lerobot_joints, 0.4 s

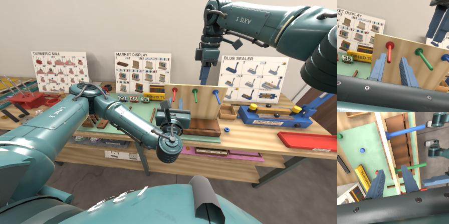R joints 112 -3 -106 40 -62 97 -57, 570 -13 276, -1 0 -100, -99 -14 1, 35. L joints 82 25 -106 130 -14 -114 101, 469 81 218, 99 12 -1, 12 -99 0, 30. Torso joints 352. Base. Head 14 42. Camera 110 20 487, 72 18 -67, 24 -97 0
{"right_j1.pos": 112.5, "right_j2.pos": -2.8, "right_j3.pos": -106.0, "right_j4.pos": 40.0, "right_j5.pos": -62.3, "right_j6.pos": 97.3, "right_j7.pos": -56.7, "right_grip.pos": 32, "left_j1.pos": 81.6, "left_j2.pos": 24.9, "left_j3.pos": -106.3, "left_j4.pos": 130.1, "left_j5.pos": -13.5, "left_j6.pos": -114.2, "left_j7.pos": 101.3, "left_grip.pos": 27, "t1.pos": 351.8, "forward.pos": 0.0, "left.pos": 0.0, "turn_left.pos": 0.0, "pan.pos": 14.0, "tilt.pos": 41.9}

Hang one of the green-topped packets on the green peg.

{"right_j1.pos": 116.1, "right_j2.pos": 7.3, "right_j3.pos": -105.9, "right_j4.pos": 54.0, "right_j5.pos": -61.7, "right_j6.pos": 97.8, "right_j7.pos": -53.5, "right_grip.pos": 32, "left_j1.pos": 66.6, "left_j2.pos": 31.1, "left_j3.pos": -95.6, "left_j4.pos": 133.8, "left_j5.pos": -22.3, "left_j6.pos": -110.3, "left_j7.pos": 87.9, "left_grip.pos": 27, "t1.pos": 352.3, "forward.pos": 0.0, "left.pos": 0.1, "turn_left.pos": 0.0, "pan.pos": 14.2, "tilt.pos": 42.0}
